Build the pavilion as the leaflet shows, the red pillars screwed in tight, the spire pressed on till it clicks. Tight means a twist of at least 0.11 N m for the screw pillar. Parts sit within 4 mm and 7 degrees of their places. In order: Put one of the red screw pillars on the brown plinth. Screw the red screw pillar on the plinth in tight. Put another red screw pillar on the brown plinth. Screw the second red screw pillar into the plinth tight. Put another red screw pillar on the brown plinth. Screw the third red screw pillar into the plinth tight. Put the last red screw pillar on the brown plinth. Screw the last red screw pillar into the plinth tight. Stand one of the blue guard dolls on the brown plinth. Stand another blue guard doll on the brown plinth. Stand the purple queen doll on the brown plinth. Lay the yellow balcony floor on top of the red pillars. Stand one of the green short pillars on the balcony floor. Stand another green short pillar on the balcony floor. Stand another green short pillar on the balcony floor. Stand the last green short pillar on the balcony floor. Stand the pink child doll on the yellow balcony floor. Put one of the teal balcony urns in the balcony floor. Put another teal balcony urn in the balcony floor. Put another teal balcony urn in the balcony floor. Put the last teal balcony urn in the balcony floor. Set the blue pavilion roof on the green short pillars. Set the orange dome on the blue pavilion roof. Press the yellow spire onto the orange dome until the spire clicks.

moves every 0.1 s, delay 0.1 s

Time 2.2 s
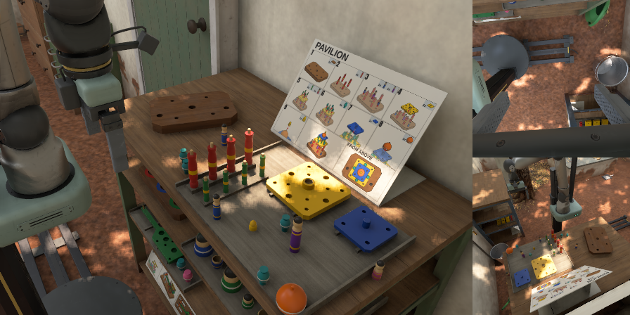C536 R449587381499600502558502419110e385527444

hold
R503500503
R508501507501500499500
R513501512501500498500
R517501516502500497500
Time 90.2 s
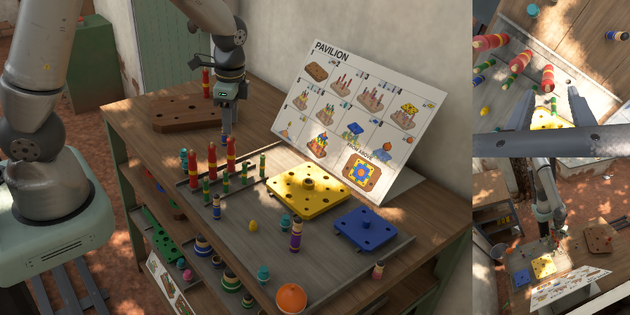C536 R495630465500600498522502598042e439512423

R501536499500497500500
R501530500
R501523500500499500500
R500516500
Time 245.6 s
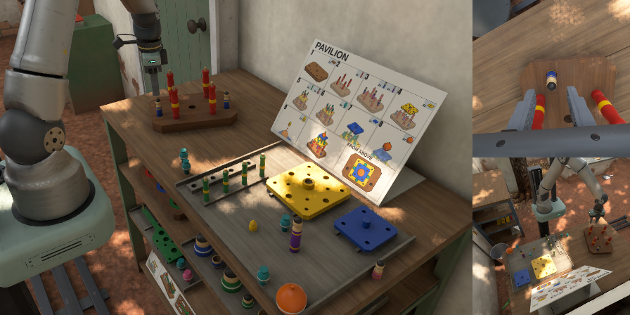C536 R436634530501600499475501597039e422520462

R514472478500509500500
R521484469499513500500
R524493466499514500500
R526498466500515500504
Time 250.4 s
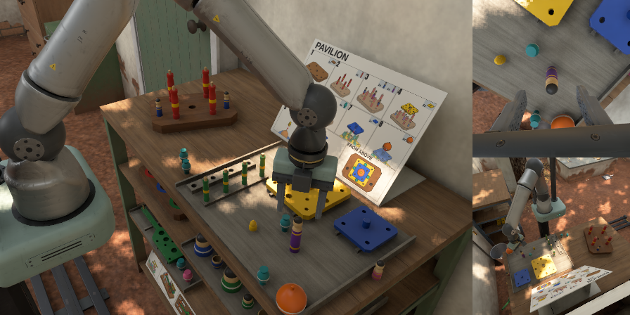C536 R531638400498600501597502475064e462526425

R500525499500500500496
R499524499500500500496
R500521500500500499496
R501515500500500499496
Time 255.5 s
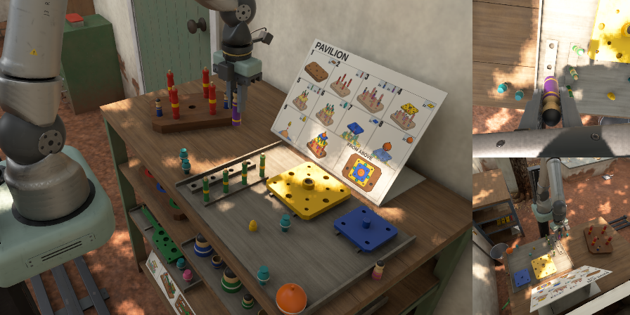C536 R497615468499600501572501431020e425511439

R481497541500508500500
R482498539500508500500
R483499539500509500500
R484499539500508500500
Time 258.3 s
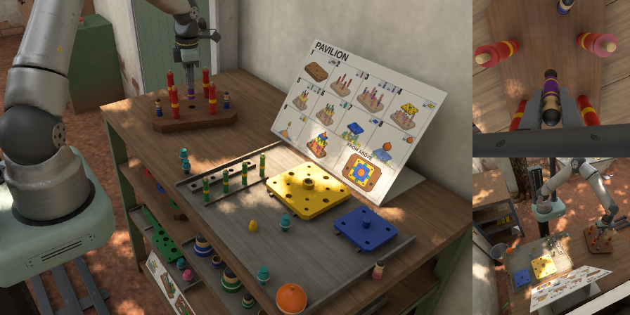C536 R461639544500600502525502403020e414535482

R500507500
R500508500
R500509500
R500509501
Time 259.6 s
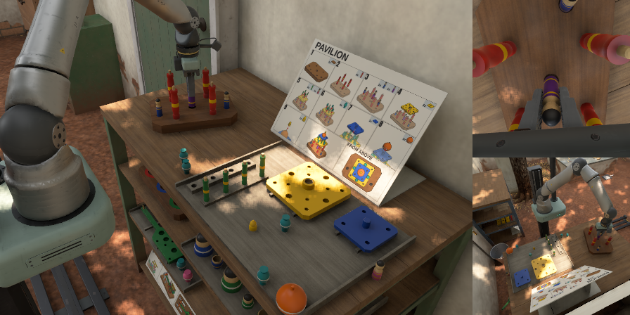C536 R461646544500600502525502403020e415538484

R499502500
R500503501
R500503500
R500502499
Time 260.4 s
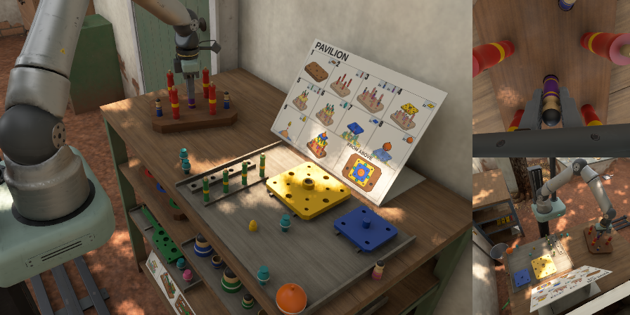C536 R461648544500600502525502403020e415539484

hold
hold
R499500500
R499501500
R500502500
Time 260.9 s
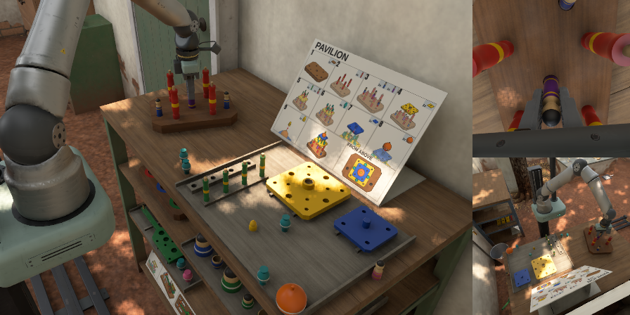C536 R461648544500600502525502403020e415539485

R500503500
R500503500
R500503500
hold
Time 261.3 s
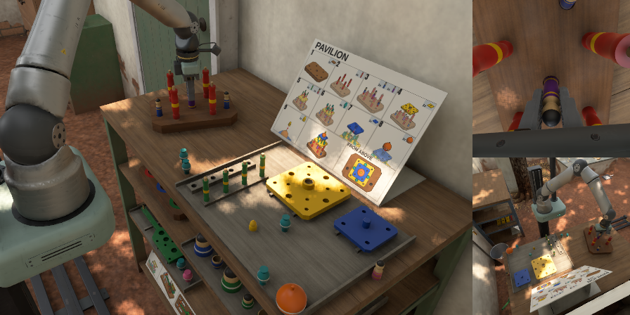C536 R461650544500600502525502403020e415539485

R500502500
hold
hold
hold
R500500500500500500520
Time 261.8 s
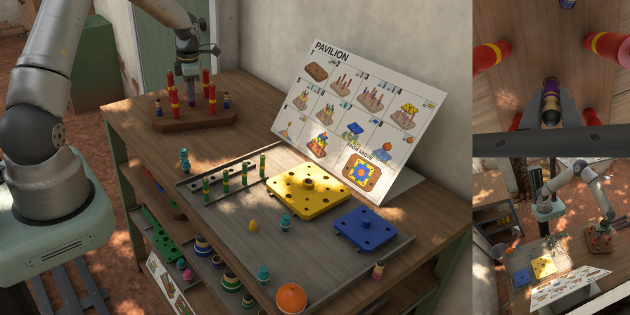C536 R461650544500600502525502403020e415540485

hold
hold
hold
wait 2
R500494500500500500505
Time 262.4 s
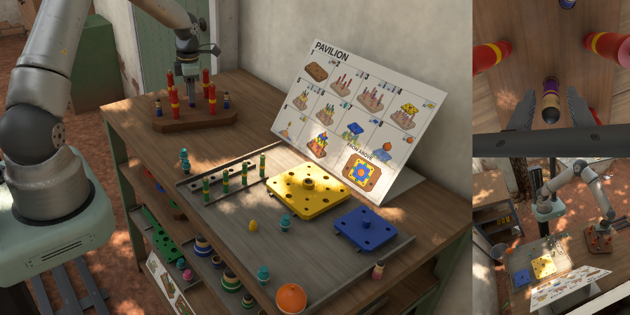C536 R461650544500600502525502403040e415540485

R501487501500500500516
R501480501
R500474501500500500520
R499467500
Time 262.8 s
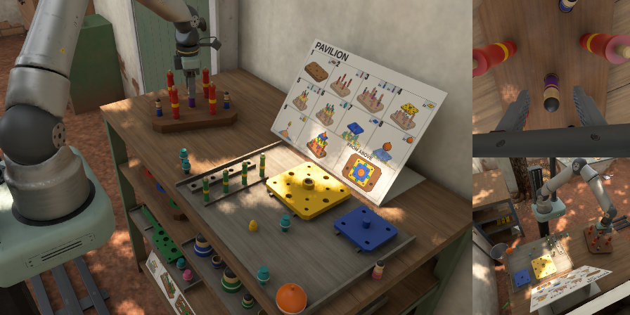C536 R461644544500600502525502403070e415538484

R499463499500500500519e493486488
R497465498
R494471498500500500510
R495479498
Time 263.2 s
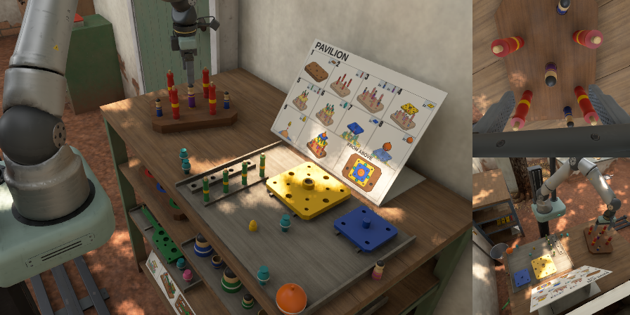C536 R460628544500600502525502403105e412532478

R496486498
R497493499
R499498500
hold
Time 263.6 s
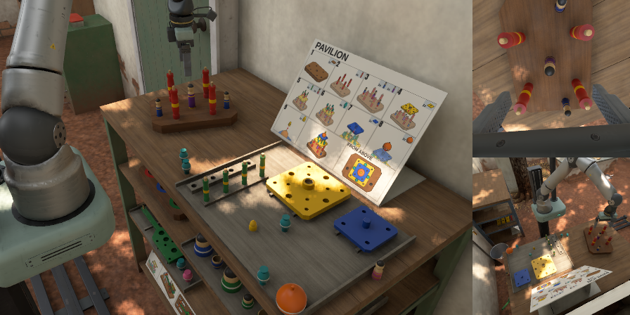C536 R458623543500600502525502403105e411528475

hold
R503500495500500500503
R508501490500499500496
R514500484500498501496
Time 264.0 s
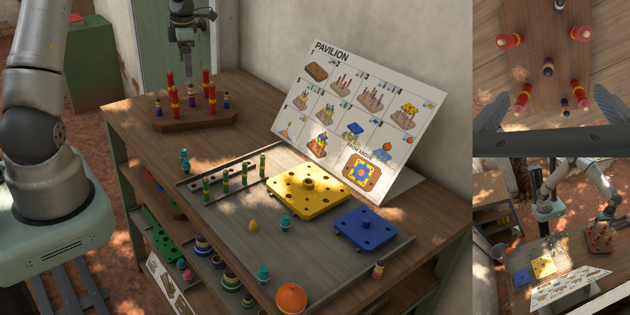C536 R459623542500600502525502403108e411528475

R518500479500498501497
R523500473500497500496
R525501469500496499496
R526502468500497500496
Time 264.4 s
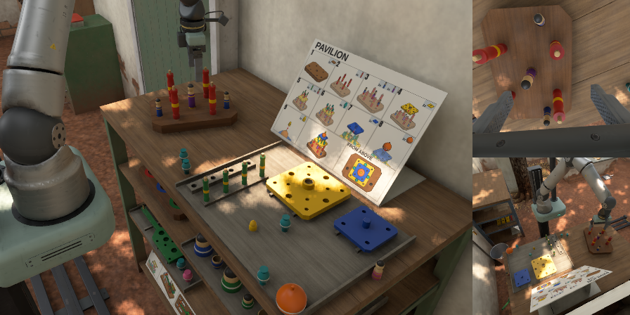C536 R468623532499600502529502404101e415526471

R526502468500497500500
R527501468500496500496e510496491
R527500467500496500500
R527501467499497500496
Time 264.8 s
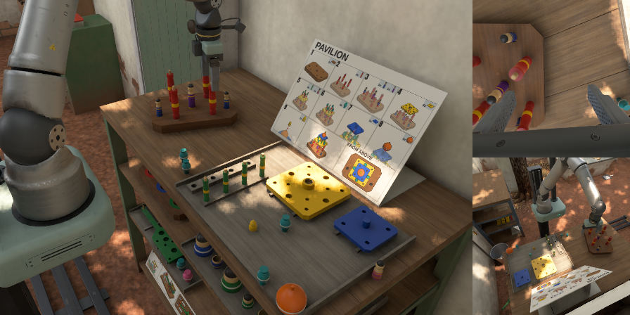C536 R480624518499600502535502406093e420523466

R528501465499497500500
R527501466500496500496
R527500467500496500500
R527501466500497500496
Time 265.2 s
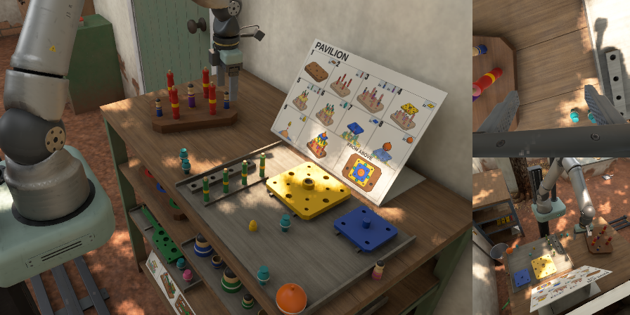C536 R493624503499600502540502408085e426521461

R527502466500497500500
R527501466500497499496
R528501466500496499500
R528501467500496500495
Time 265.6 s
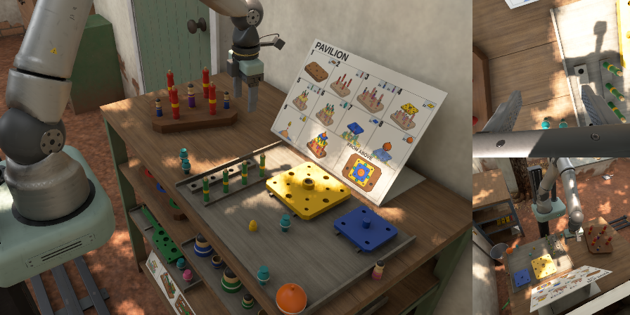C536 R505625488499600502544502410077e433521457

R529501468499497500500
R527502468499497500497
R525503469500496500500e516505495
R525502468500496500496
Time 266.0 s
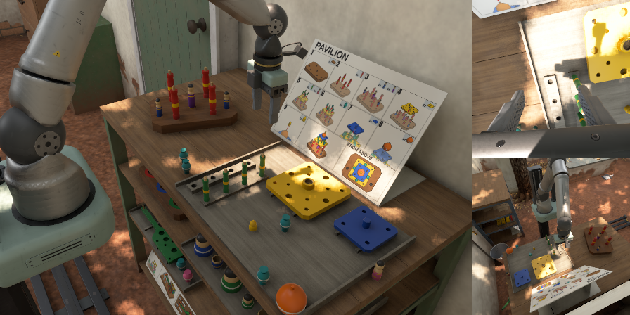C536 R517626474499600501549502413069e441522453

R526501466500497500500
R528500466500497500496
R529501468500497499500
R528503468500496499497
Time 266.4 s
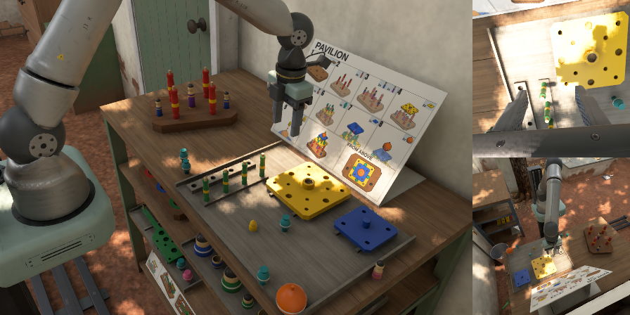C536 R530626460499600502554502416061e450525450

R527505467500496500500
R523515472500497500496
R517525480
R510529490500499499497
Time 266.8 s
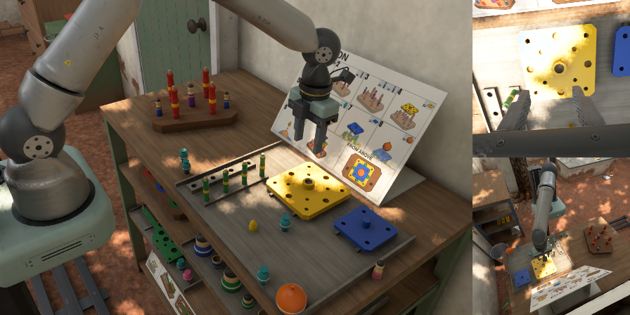C536 R541631447499600502558502419054e460530445

R504528497
R501523500e508511506
R501516499500500500500
R500508499
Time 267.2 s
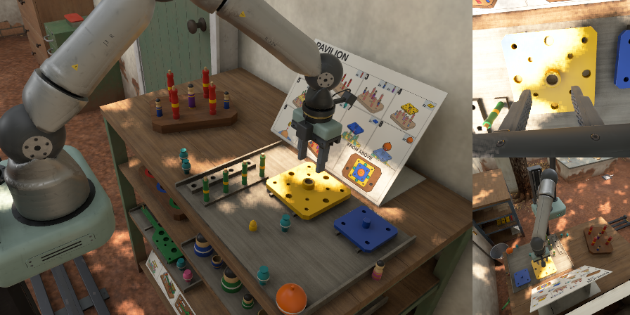C536 R543642446499600502559502419051e465536446

hold
hold
hold
R500503500
R499507500500500500503
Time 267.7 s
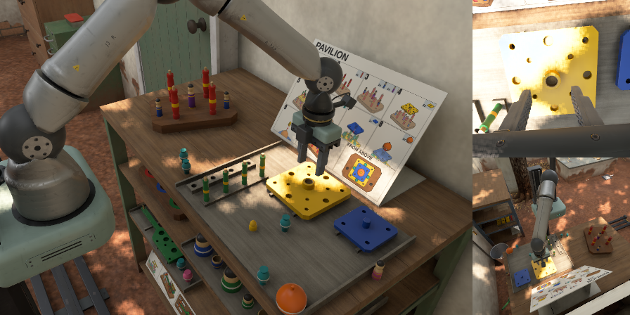C536 R543643445499600502559502419051e466537446

R499511501
R499514500500500500496
R500518499
R501521499500500500497
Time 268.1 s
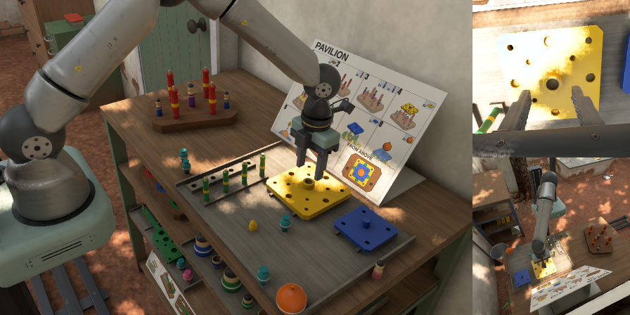C536 R542648446499600502559502419050e468539447

R500519500
R500515500
R500510500
R501508500
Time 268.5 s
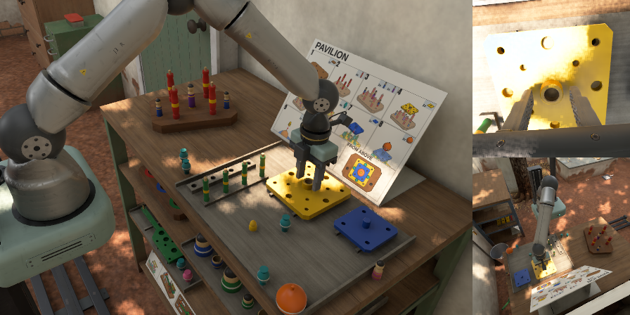C536 R543656445499600502559502419047e471542447

hold
hold
hold
R501501501500500500491
R501501501500500500460
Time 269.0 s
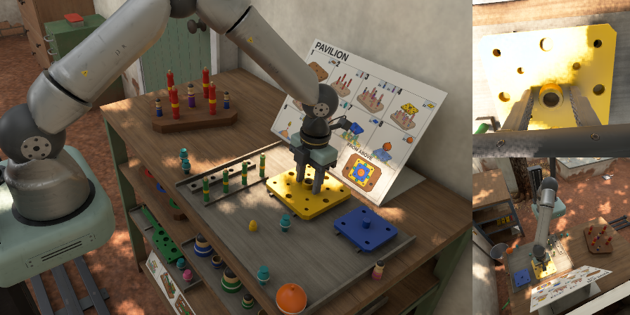C536 R543658445499600502559502419047e472543447

R501502501500500500460
R501502500500500500490
R501502500500500500490
R501502500500500500490
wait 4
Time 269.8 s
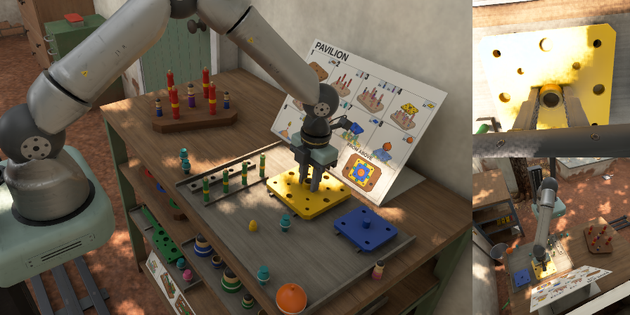C536 R543658446499600502559502419030e472544448

R500497501
R499490501
R499481500
R499475499
R499469499
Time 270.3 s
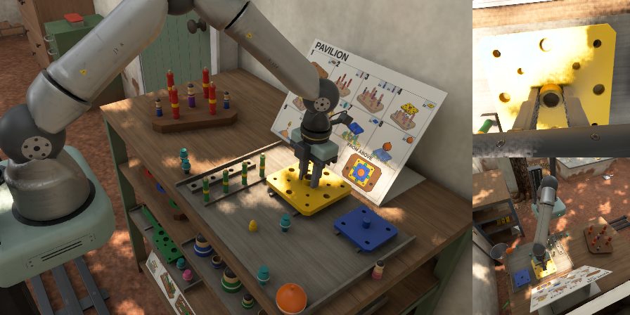C536 R543654446499600502559502419030e470541447

R498464500
R496462505
R494463510500501500500
R490468516500502500500e481486507
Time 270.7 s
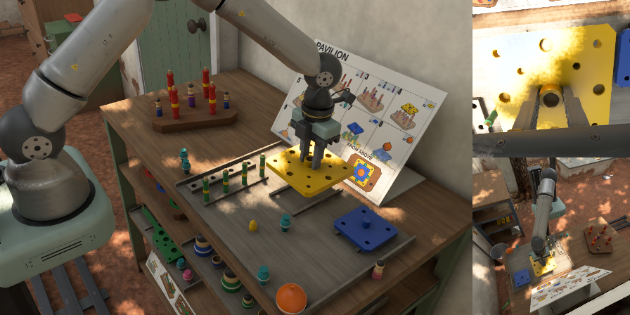C536 R542639446499600502559502419030e464534445

R485473521500503500500
R481478524499503500500
R479481524500503501500
R478483525500503501500
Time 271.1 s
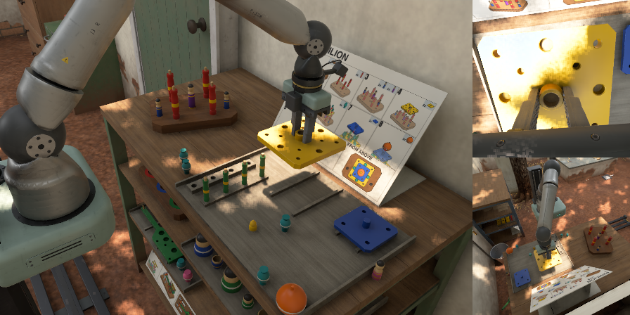C536 R536627455500600501555501417030e455528448

R476484527500503500500
R476485528500503500500
R477488528500503500500
R478492529500503500500
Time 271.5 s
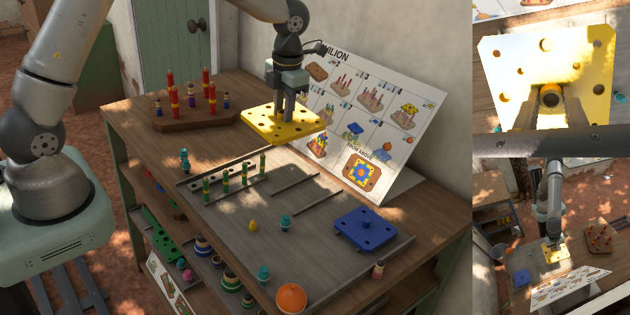C536 R525619466499600501551502414030e445523450

R477495530500503500500
R478499530500502501500
R479500530500503501500
R478500530500503500500
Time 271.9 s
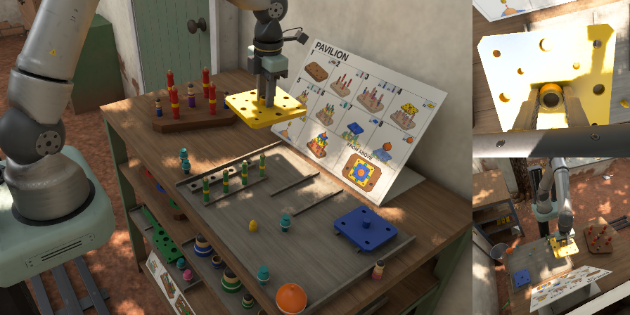C536 R515617479499600501547502412030e438520452

R477498530500503500500
R477498530500503500500e485500510
R477498530501503500500
R477499530501503500500
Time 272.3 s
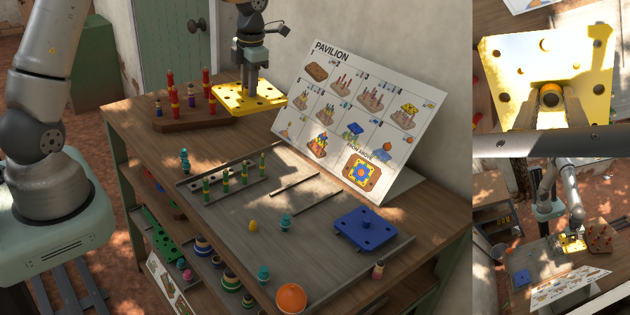C536 R505617492499600501543501410030e432520456

R478499529500503500500
R477500530500503500500
R476501530500503500500
R477501529500503500500
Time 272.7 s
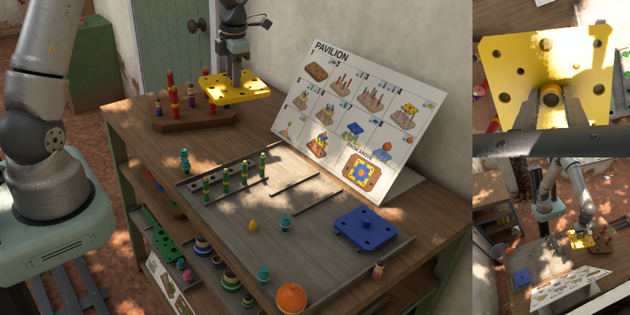C536 R494617505499600502539502408030e426520459

R477500528500503500500
R477499528500503500500
R476500529500503500500
R477500530500503500500
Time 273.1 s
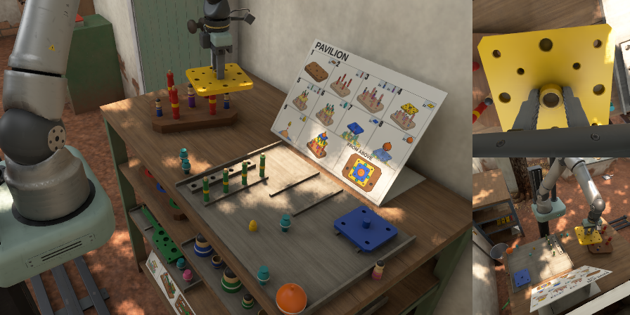C536 R484617517500600501534501406030e422521463

R477499530501503500500e488507514
R476498530501503500500
R476499530500503500500
R478498530500503500500
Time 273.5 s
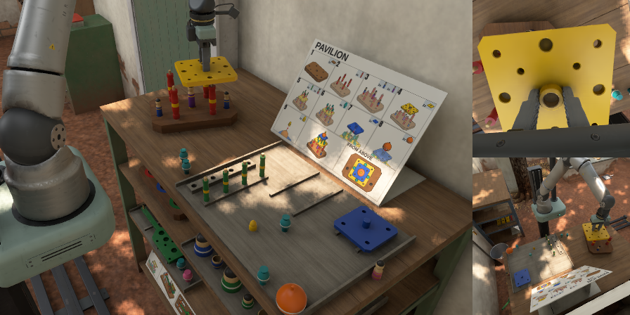C536 R473617530500600502530502404030e417524469

R479498528500503500500
R483504523
R488511516500501500500
R493513509
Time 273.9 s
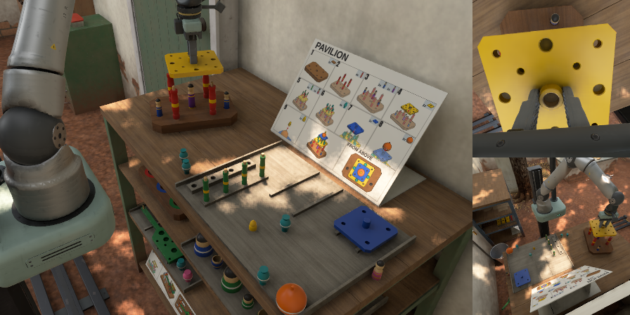C536 R464618542500600501526501403030e413528474

R497512503
R500507500
hold
hold
